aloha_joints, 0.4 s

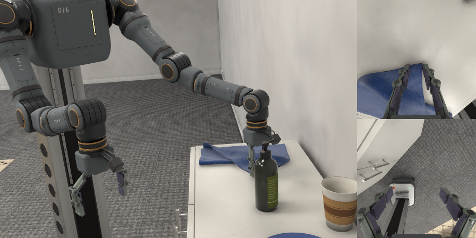R joints 22 0 83 0 -105 0, 532 -216 115, 0 0 -100, 0 -100 0, 106. L joints 39 10 39 9 -77 -24, 594 317 21, 3 -1 -100, -27 -96 0, 32. Torso joints 831. Camera 1273 -592 565, -72 62 -30, 67 74 -8
[0.681, 0.181, 0.679, 0.157, -1.338, -0.417, 0.30, 0.385, -0.001, 1.451, -0.002, -1.835, 0.000, 1.00, 0.831]

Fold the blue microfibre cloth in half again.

[0.725, 0.187, 0.589, 0.155, -1.299, -0.433, 0.11, 0.389, -0.001, 1.444, -0.003, -1.833, 0.000, 1.00, 0.831]
